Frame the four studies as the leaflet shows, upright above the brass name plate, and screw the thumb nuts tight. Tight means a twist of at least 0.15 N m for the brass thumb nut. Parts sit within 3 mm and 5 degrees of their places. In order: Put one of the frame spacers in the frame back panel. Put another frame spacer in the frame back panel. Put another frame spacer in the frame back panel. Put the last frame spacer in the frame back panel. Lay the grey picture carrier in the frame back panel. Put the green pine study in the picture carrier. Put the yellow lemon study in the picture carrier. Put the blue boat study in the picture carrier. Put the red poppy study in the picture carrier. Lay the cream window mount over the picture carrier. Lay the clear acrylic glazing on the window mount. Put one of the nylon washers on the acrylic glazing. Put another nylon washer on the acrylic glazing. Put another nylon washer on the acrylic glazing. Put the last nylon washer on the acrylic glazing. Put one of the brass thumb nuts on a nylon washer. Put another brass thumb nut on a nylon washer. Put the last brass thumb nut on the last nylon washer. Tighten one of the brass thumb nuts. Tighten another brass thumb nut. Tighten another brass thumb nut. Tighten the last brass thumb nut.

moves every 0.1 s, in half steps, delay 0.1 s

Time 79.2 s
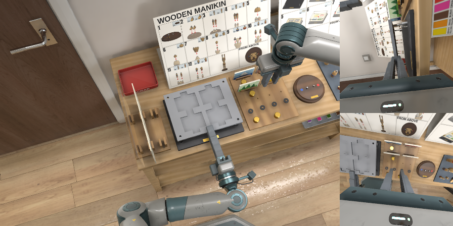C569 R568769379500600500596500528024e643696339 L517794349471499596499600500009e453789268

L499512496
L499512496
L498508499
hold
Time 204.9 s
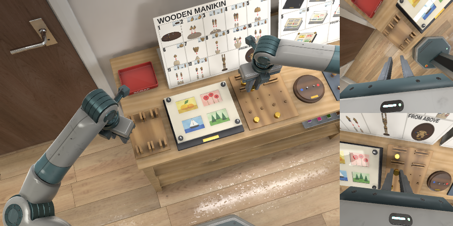C569 R554789384500600500596500527021e627697346 L444763330500600499591500459029e395725269

R371482494
R364494491
R362496490e374508515
R362498490502500501500
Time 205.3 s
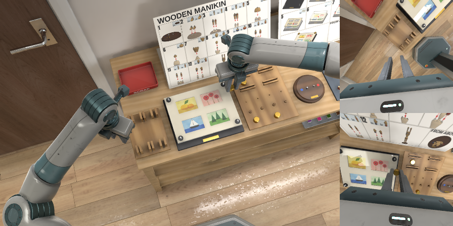C569 R536787383501600499596500527021e613697349 L444763331500600499591500459029e395725269

R362496492
R362496492
R364498491e363516493
R364498489
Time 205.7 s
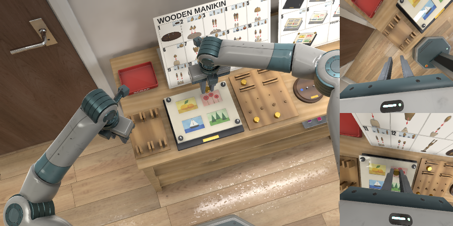C569 R511787382501600500596500527021e587699349 L444763331500600499591500459029e395726269

R364498489
R366504491
R374508491
R400518493
